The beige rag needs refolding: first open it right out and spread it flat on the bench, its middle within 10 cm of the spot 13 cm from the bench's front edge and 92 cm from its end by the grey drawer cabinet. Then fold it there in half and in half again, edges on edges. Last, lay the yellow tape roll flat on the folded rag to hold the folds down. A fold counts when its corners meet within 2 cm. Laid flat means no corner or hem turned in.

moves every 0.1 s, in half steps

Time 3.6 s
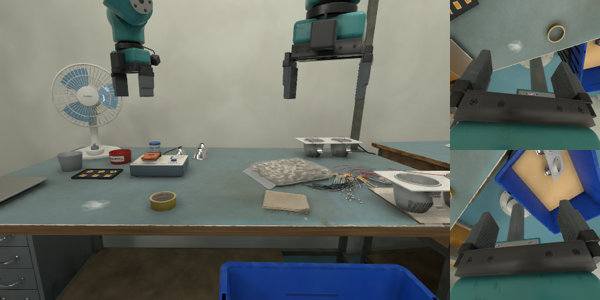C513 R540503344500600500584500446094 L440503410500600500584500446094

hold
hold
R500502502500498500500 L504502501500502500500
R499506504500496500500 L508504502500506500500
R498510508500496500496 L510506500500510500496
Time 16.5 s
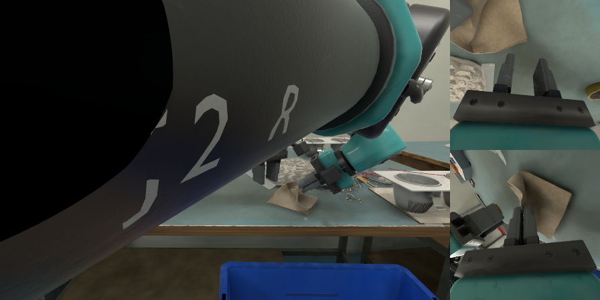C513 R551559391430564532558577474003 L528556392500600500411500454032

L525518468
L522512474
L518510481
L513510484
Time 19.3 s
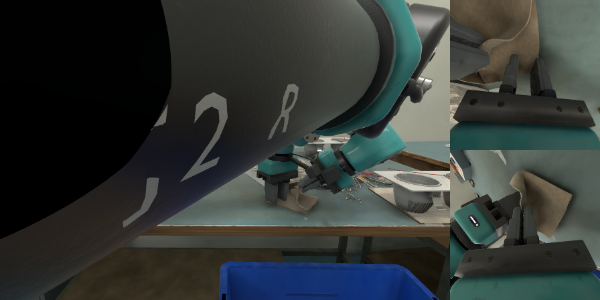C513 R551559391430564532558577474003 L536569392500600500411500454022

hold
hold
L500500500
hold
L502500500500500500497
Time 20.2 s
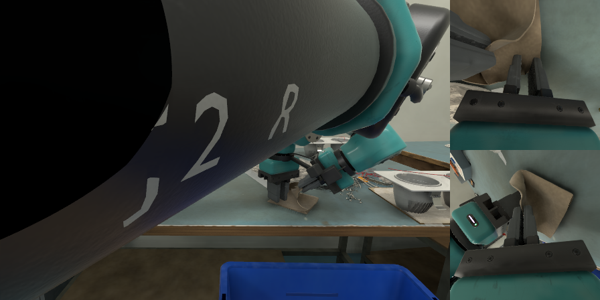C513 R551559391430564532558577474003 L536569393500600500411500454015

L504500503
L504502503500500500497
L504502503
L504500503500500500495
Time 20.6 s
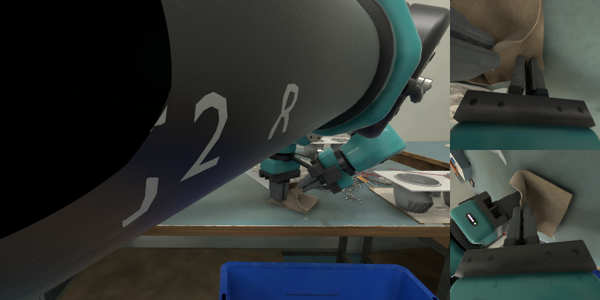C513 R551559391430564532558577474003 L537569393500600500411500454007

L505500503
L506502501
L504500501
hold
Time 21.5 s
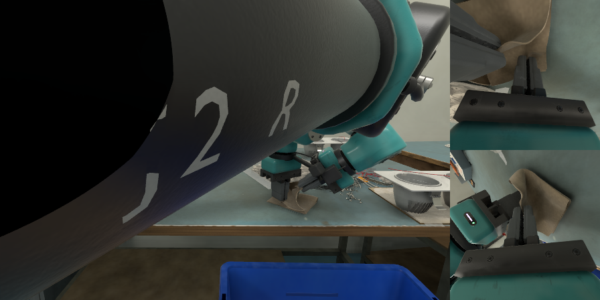C513 R551559391430564532558577473003 L538568394500600500412500453002

R495492503500504500500 L487492502501496496500
R493486503500504500500 L484486501503496496500
R491482504500506498500 L479484502503494496500
R491480506500508498500 L473482501501492494500
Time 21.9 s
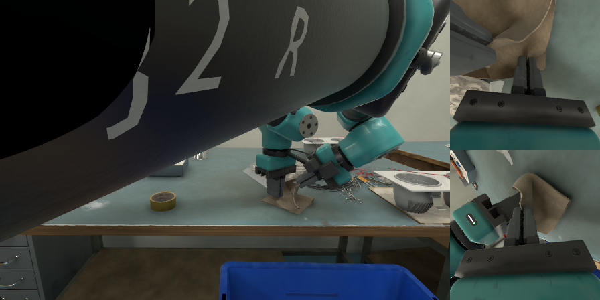C513 R549556392432564535558577471003 L534566394503600502414503450002

R491478506502508500500 L469478502502490492500
R490474508502510500500 L467472504504490491500
R490470508502512498500 L465472503504490491500
R488468510500510498500 L464468505504488491500
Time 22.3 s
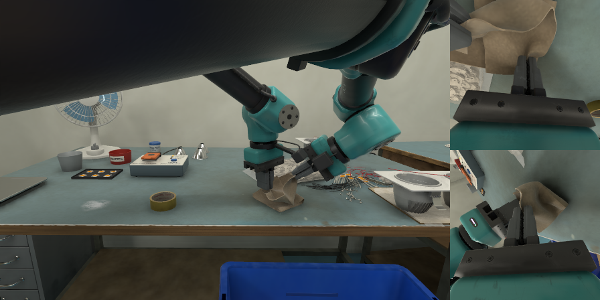C513 R547551393435564541556577468003 L527561395509599504418510444002

R490468510500510500500 L464466505502486490500
R490470510500512500500 L466466506502488490500
R492470511498512498500 L470466508504488491500
R494470511498510498500 L471466511504488491500
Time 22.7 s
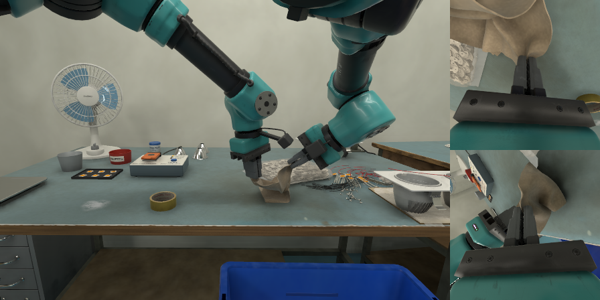C513 R545544396440565546554576463003 L520553396516598508425518436002

R493468513498510498500 L471466511504488491500
R493466513498512498500 L473462511506486491500
R493468513498512500500 L474462509506484491500
R495470513498512500500 L474460509506484491500
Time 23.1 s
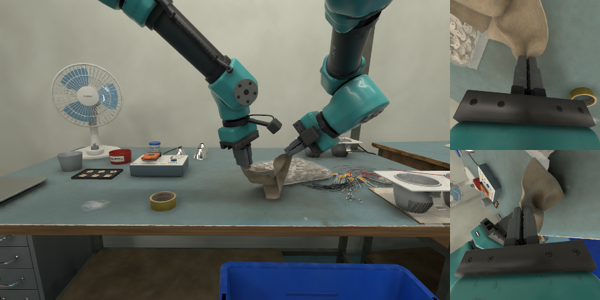C513 R544537398444566550551575458003 L514545398522597514434525430002

R495468515498510498500 L473460511508486491500
R497468516498510498500 L475460511508486491500
R497472516498512498500 L475462513508484491500
R497470516500512498500 L475460513506484491500
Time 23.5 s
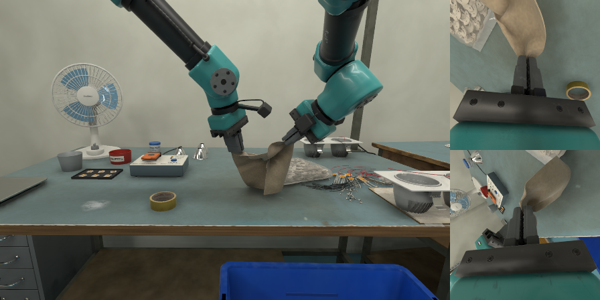C513 R543530402450568553549573453003 L508536401526594522444533424002

R497470516500510498500 L477460512506486491500
R499472516498510500500 L480460510508486491500
R498470518498510498500 L481460513508486491500
R498472518498510498500 L487460516505488493500
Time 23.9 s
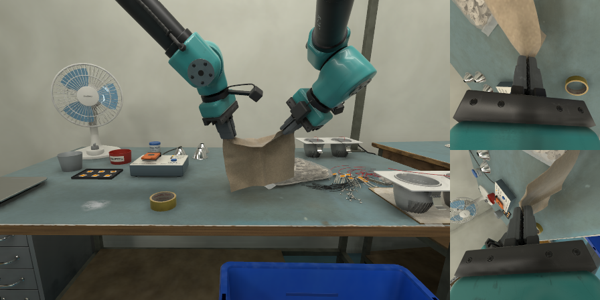C513 R542524405455569557546573449003 L504528403529591530455541421002

R498474518498508498500 L490462518505490495500
R500476518498508498500 L496466522507492495500
R501476516498508498500 L497470524507492495500
R501480515500508500500 L500474522505492497500
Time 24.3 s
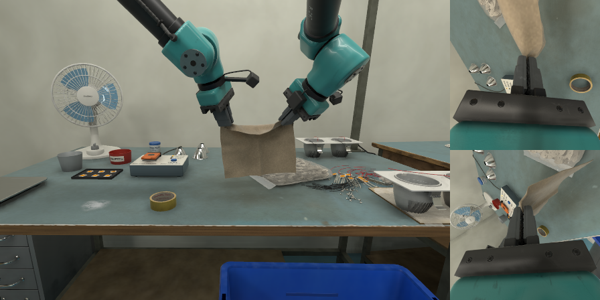C513 R542518409459570558544571445003 L502520408531588536462546420002

R502484513500506500500 L500478520502494498500
R500490508 L503482515502496498500
R498490508500504500500 L502486513502496498500
R501494506 L500490508502498498500
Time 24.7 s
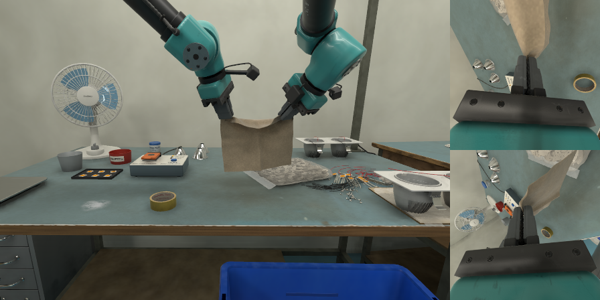C513 R542516411461570560543571444003 L502516411530587538465548419002

R502496502 L499494504
R502500500498500500500
hold
L500500502
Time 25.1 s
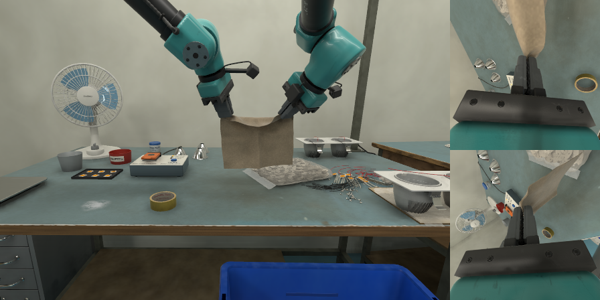C513 R542515412462571560542571443003 L502515412531587539466548419002

R500500500
hold
hold
hold
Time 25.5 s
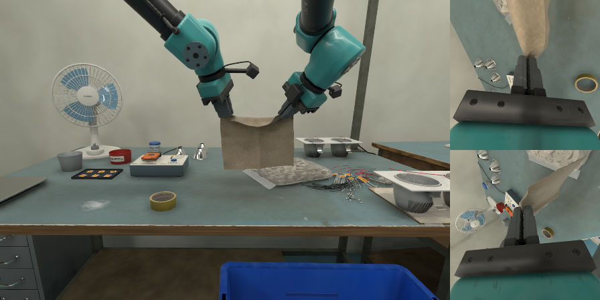C513 R542515412462571560542571443003 L502515412531587539466548419002

hold
hold
hold
hold
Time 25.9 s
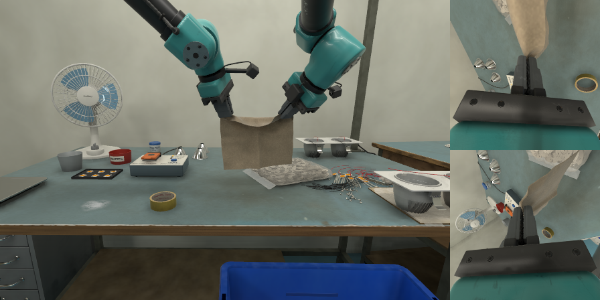C513 R542515412462571560542571443003 L502515412531587539466548419002

hold
hold
hold
hold
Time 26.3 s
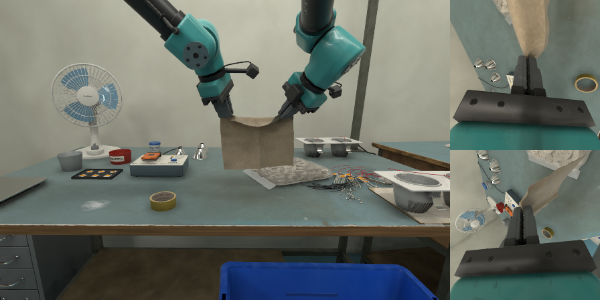C513 R542515412462571560542571443003 L502515412531587539466548419002

hold
hold
hold
hold
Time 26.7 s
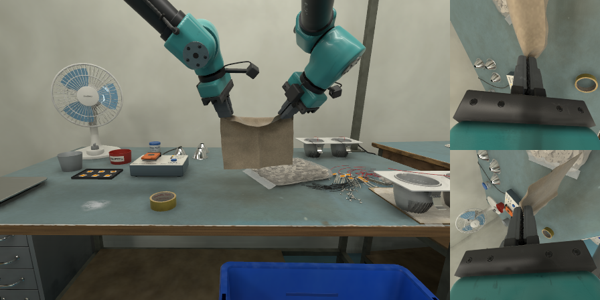C513 R542515412462571560542571443003 L502515412531587539466548419002

hold
hold
hold
hold
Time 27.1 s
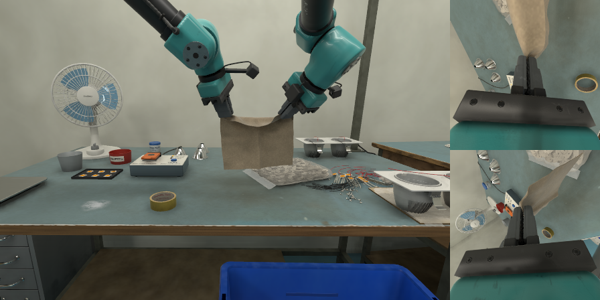C513 R542515412462571560542571443003 L502515412531587539466548419002

hold
hold
R500502500 L500502500
R500504500 L500504500
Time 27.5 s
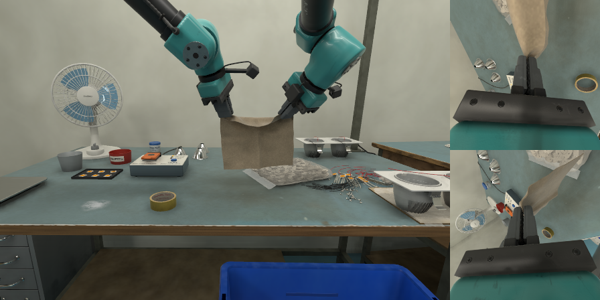C513 R542515412462571560542571443003 L502515412531587539466548419002

R500510500 L500510500
R500514498 L500514500
R500518498498500500500 L500518498
R501520496498498500500 L499522496502500500500
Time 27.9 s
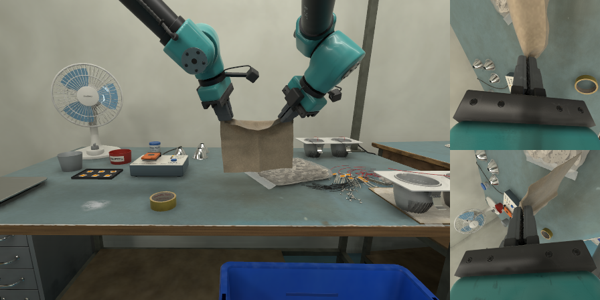C513 R542518412462571559542570443003 L502518412531587539466548419002

R499526494 L499526494
R500528490498498498500 L500526492
R500526490 L500528490
R500524490498498500500 L500526490500498500500
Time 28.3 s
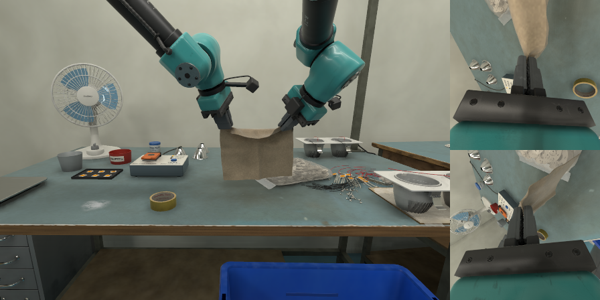C513 R542524410462572558544569443003 L502524410530587540466549420002

R501526486498498500500 L500524488502498502500
R500526482496498499500 L499524484
R500522480496498499500 L498524479
R498520477498496500500 L498522477
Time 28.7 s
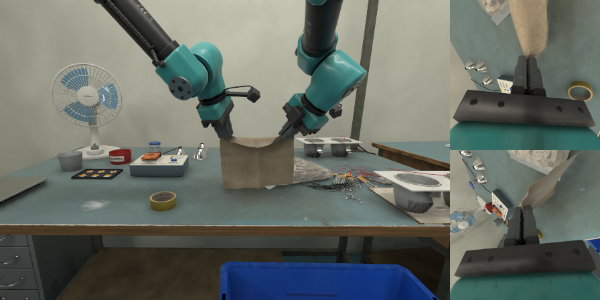C513 R542529406461573556545568442003 L502529407529587541466549420002

R500520478 L500522478
R500522478498498500500 L500522480
R500522478496498497500 L500520480500500502500
R499520475496498497500 L498520477
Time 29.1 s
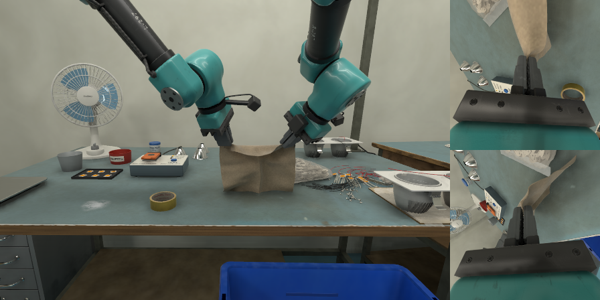C513 R542534401461574554547567442003 L502534402528587541466549420002

R498520477 L498520477502500500500
R500520480498498500500 L500520480
R501520476498498500500 L500520478
R501520476498498500500 L500520478
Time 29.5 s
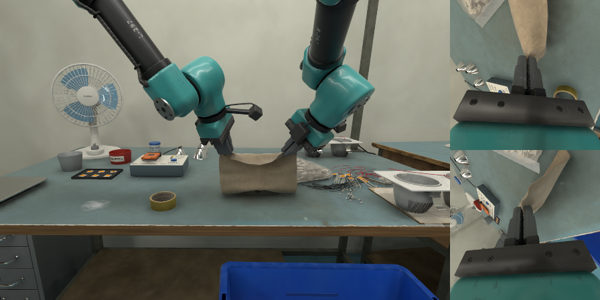C513 R542538397460575553548566442003 L502538398528586542465550420002

R501520476498498500500 L499520475500500502500
R500520478496496499500 L500520478
R500520478 L500520478
R498522479498498498500 L498522479502498500500
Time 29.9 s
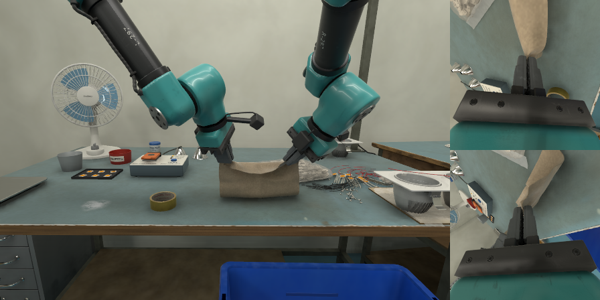C513 R542542392460576550550565442003 L502542392527587541465549420002

R500520478498498498500 L498522479
R500522478496498499500 L500524480
R500522478496498499500 L500522480500500502500
R500522480496496499500 L500522480
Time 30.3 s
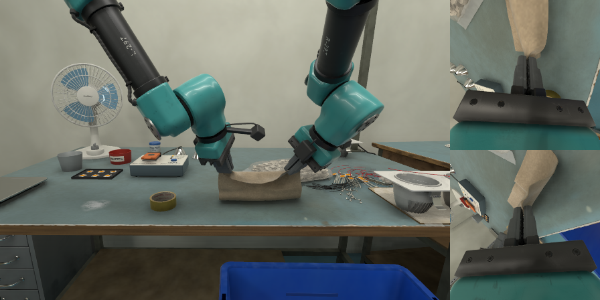C513 R542547387460578549551563442003 L502547388527587542466550420002

R500520480 L500520480
R498524479498498500500 L498522479
R500522480498498498500 L498522479502500502500
R500524480498498498500 L500522482
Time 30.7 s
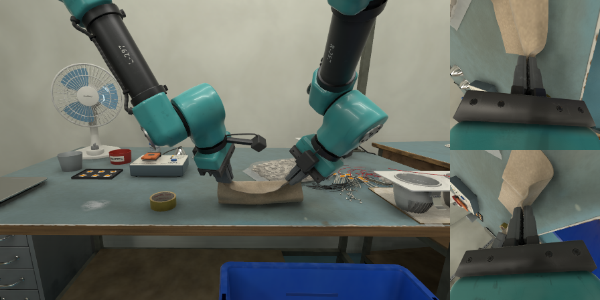C513 R542552382459579546553562442003 L501552383525587543465550421002

R500524480496498499500 L500522482
R500522482496496499500 L500522482
R500524482 L500524480
R500524482498498498500 L500524482
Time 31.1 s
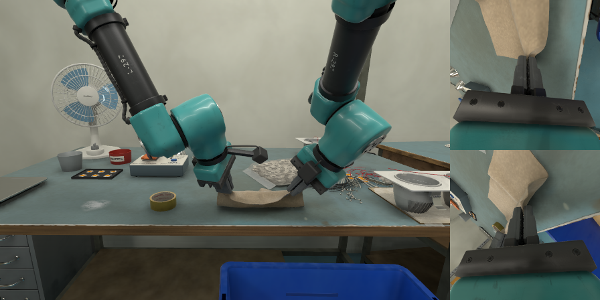C513 R542557378459580544555560442003 L501557379525587543465550421002

R499520484 L499522484502498500500
R499518484498498500500 L501518486
R500514488498498500500 L500516488500500502500
R502512492 L500512492
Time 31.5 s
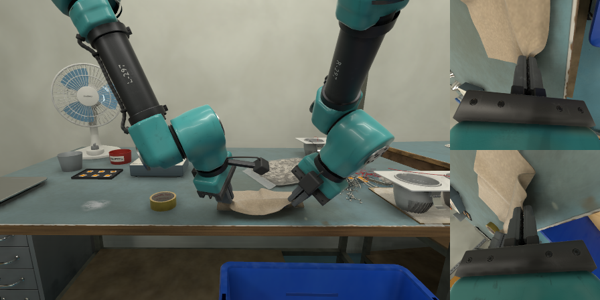C513 R542561374459581543556559442003 L501561375524587544465550421002

R501508494 L499508496
R501504496 L500504498
R500502498498500500500 L500502498
hold
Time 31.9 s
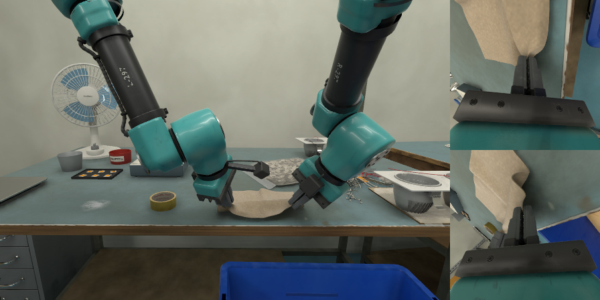C513 R542563373459581542556559442003 L501563375524587544464550421002

R500500500
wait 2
R500498502 L500498502
R500494502 L499494504
R499490504502500500500 L499490504
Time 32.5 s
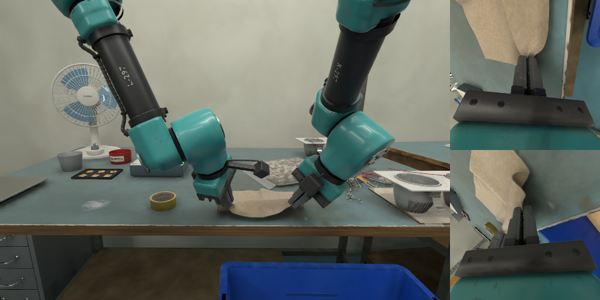C513 R542562374459581542556559442003 L501562375524587544465550421002

R499486506502502500500 L499486506
R498480510502502500500 L498480508500500498500
R499476514502502500500 L498476512
R499472516502502502500 L499470514
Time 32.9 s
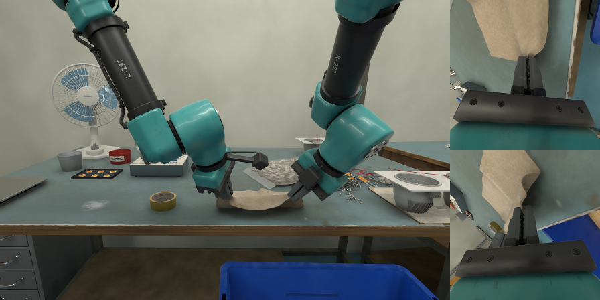C513 R542558376459580544555560442003 L501558377525587544465550421002

R498466518502504502500 L498466518498500500500
R498460522504504501500 L498462522
R499460526504504501500 L497458526498500498500
R500458529504504503500 L498456528
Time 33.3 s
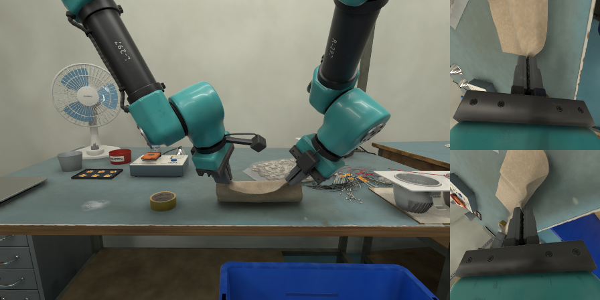C513 R541551380459579546553562442003 L501551381525587543465549420002

R498458530504504503500 L498458530500500498500
R498458532504504501500 L500460531
R499458536504504501500 L499460535500500498500
R501460537504504501500 L498458538
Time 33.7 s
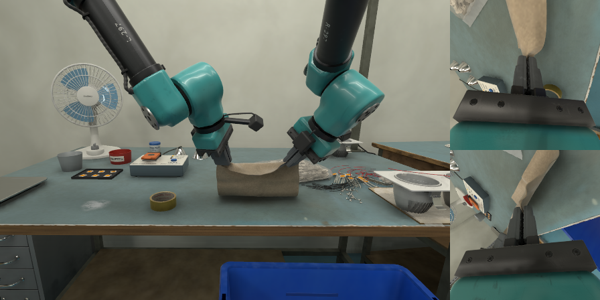C513 R541540388460577550551564442003 L500541388527586542466550420002

R499464536502504502500 L498462538498500500500
R498462538502504502500 L500462539
R498462538504504501500 L500462539500500498500
R500462539504504501500 L500462541500500498500
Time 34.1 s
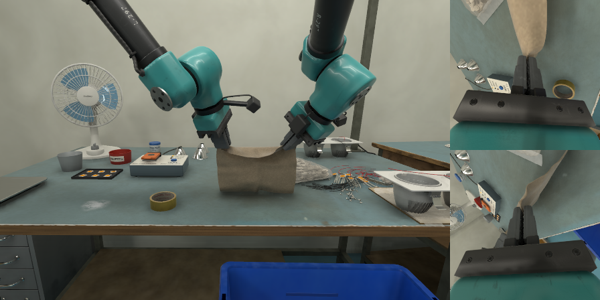C513 R541532396460575552548566442003 L500532397528587541466549420002

R500462541504504501500 L500462541
R498464540504504501500 L500464539498500498500
R500464541504504503500 L500464539
R500468541504504503500 L498468540
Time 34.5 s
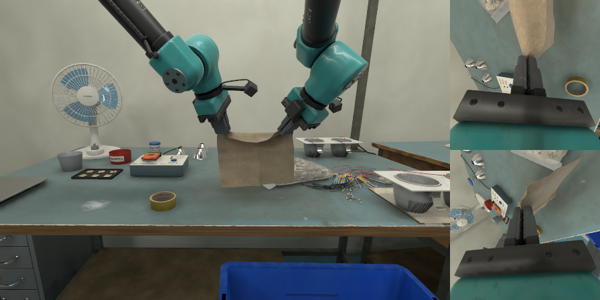C513 R541524405461574555546568442003 L500524406529587540466549420002

R500472539504504501500 L498472538500500500500
R498478540504504501500 L498478540
R501484537 L501482537500500498500
R500490531502502500500 L500488531
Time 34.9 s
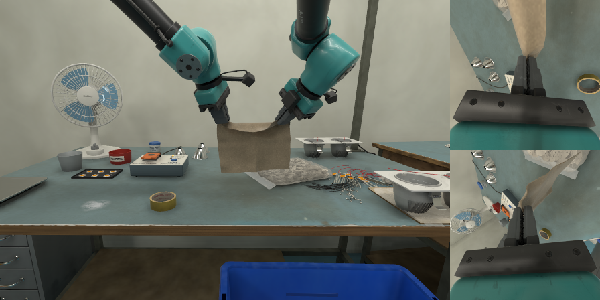C513 R541519413462572558544569443003 L500519414530587540466549420002

R499490526504504503500 L500490529500500500500
R500492522 L500492522
R500496518 L498494518
R499498514 L500496512500500498500
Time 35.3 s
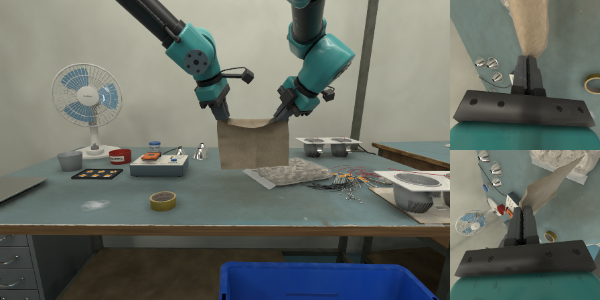C513 R541517418462571559542570443003 L500517419530587540466549420002

R500500508 L500498508
R501498504
hold
hold
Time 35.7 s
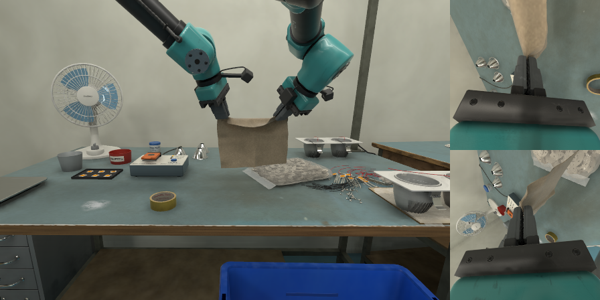C513 R541517419462571560542571443003 L500517420531586540467549420002

hold
hold
hold
hold
